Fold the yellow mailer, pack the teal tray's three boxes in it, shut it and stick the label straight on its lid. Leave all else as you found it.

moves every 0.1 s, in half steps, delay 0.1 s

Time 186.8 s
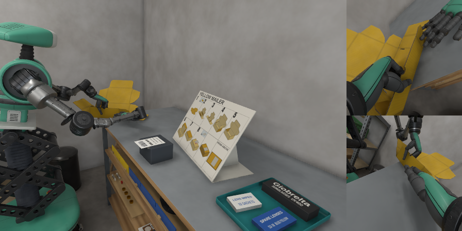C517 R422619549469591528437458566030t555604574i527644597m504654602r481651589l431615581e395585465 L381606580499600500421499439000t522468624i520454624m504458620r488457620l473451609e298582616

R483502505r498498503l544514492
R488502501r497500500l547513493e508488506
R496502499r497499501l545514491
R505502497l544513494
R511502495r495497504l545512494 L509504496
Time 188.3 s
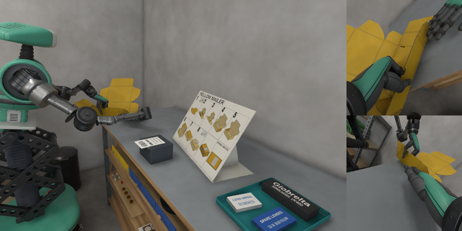C517 R429619546468590528436457564030t555604574i527644597m504654602r485643599l464629577e398581469 L382605580499600500421500439000t522467624i521454624m504458620r488457620l473451609e298582616

Rl511501494 Lt496468484i498521489m500500501r500501500
Rl510501494
Rr495503496l509501495 L501504496
Rr496503495l508501495 L501506498i498523488
R500500500r496503495l507501495
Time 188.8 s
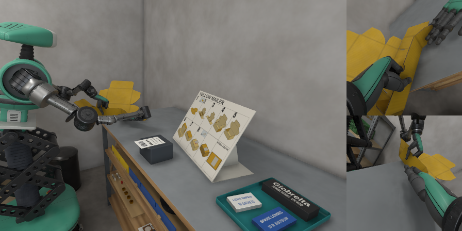C517 R428620546470592526432460561030t555604574i527644597m504654602r479641602l467629577e398581469 L382606579500600500421500439000t524463623i520451625m504458621r488457620l473451609e298582616

R505500495r497503494l506501496
R513498486r497504493l505501496 L499506496
R523498476r498503493l504501496 L499508498
R531498469499500498500r499503494l503501497 Lt495470484
R540494471497500497500r498503495l502500497
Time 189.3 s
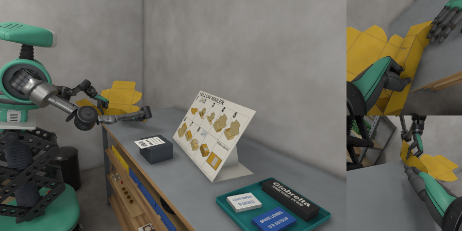C517 R430620544470592525431461561030t555604574i527644597m504654602r481643598l467629577e399580469 L383606579500600500421500439000t524463623i521450625m504458621r488457620l473451609e298582615

R542486477496500493500r497503496l501500497 L498506501
R530470490491500488500r499500500l497500499
R519454501487498483500r503498504l494498503 L498508501t495471485i498523487
R511440510485498481500r503497505l494497504
R509432512485498481500r503499503l495498503
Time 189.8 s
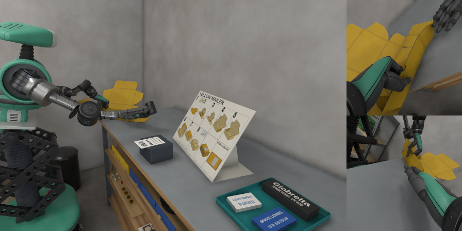C517 R439614539478596519427471562030t555604574i527644597m504654602r480645595l465627580e403574470 L383606579500600500421500439000t524463623i521450625m504458621r488457620l473451609e298582615

R514434515485498481500r501499503l498498502
R515442519485496483500r500500501l499498502
R512454524488496485500r500501500l500499501 Lt494472486i498524487
R509464527490498486500
R506474523491500490500l499501498
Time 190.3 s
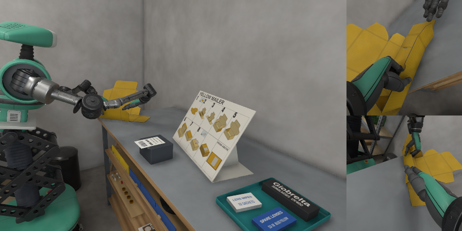C517 R442599543494600507422491562030t555604574i527644597m504654602r482644598l461622587e406566474 L383606579500600500421500439000t523462623i520450625m504458621r488457620l473451609e298582615

R503482518494500493500r500500499
R501492510r500499500
R502496506499500498500
Rl500502497
Rr500501500
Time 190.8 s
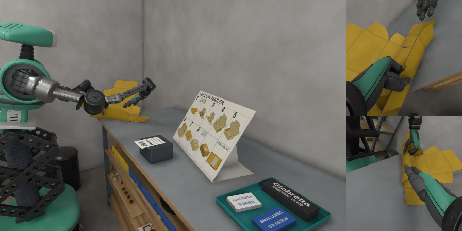C517 R443595547499600502422498563030t555604574i527644597m504654602r482644598l460621588e407562478 L383606579500600500421500439000t524462623i521450625m504458621r488457620l473451609e298582615

hold
hold
R495492505498500499500r500500499
R490484511497498495500r500501498
R484476519494498491500
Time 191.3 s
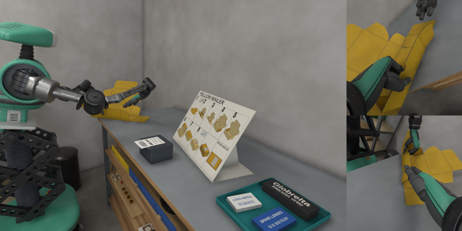C517 R443595547500600502422498563030t555604574i527644597m504654602r482645597l461621588e407562478 L383606579500600500421500439000t524462623i521450625m504458621r488457620l473451609e298582615

R479472522491500488500r500501498e503484505
R473468530488500485500r500502497
R468468537487498483500r500502497 Lt493472486i498525486
R467478540485498483500
R467486540485498481500
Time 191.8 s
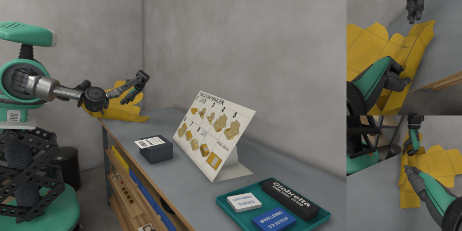C517 R439588552510599494422512562030t555604574i527644597m504654602r483643600l461621588e407559481 L383606579500600500421500439000t523462623i521450625m504458621r488457620l473451609e298582615

R470494537485498481500r500503497
R472500536485498481500
R475518538488498485500r500503497
R477536539493496489500r499502497 Lt493473487
R481546532496496493500
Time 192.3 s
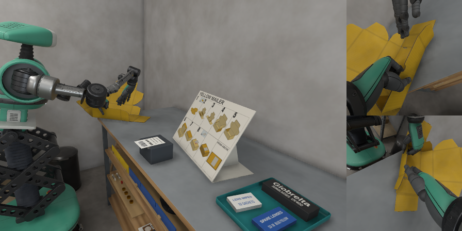C517 R431587562528594480425534557030t555604574i527644597m504654602r483645597l461621588e406557489 L383606579500600500421500439000t523462623i520450625m504458621r488457620l473451609e298582615

R488544524497496495500
R491536515r500501498
R494526508499500498500r500501498
R493514487499506498500r500501498
R490506468500510500500
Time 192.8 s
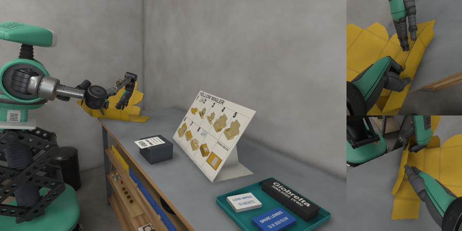C517 R427596568532592478425539554030t555604574i527644597m504654602r482643600l460621588e403560493 L383606579500600500421500439000t523462623i520450625m504458621r488457620l473451609e298582615

R486502456500514500500 L498506501
R486502456500516500500 L498504501t492473487i498526485
R487500464500516500500e509510454
R486500471501516502500
R487500474501516502500i501499501
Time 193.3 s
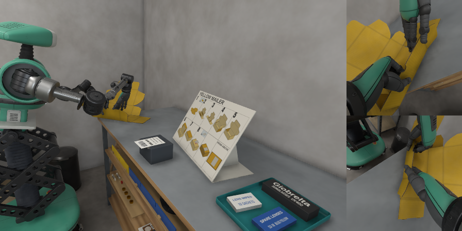C517 R425597559531592475432539562030t555604574i526644596m504654602r482642601l460621588e405564481 L383606579500600500421500439000t522463623i520450625m504458621r488457620l473451609e298582615

R489502474500516500500
R489502474498514501500 Lm501501498
R487500474498514501500 L501504498
R487498474500516500500 L503504497
R489500472500516500500i502500501 L505504497
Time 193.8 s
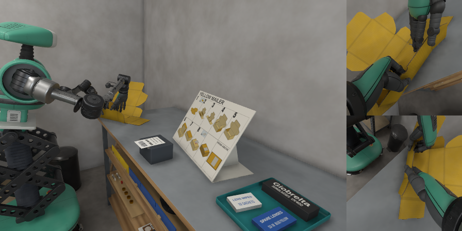C517 R421597551526592471442539571030t555604574i526643597m504654602r482642601l460621587e406567473 L383606579500600500421500439000t521464623i521451625m505456621r488457620l473451609e299582615

R489500472501514502500 L505504495t495471486m499503499
R487500472501514502500 L505504495
R487500472500516500500i501497502 L505504495
R487500474500514500500i501496503 L505504495
R492500484500508500500i501498501 L503504497
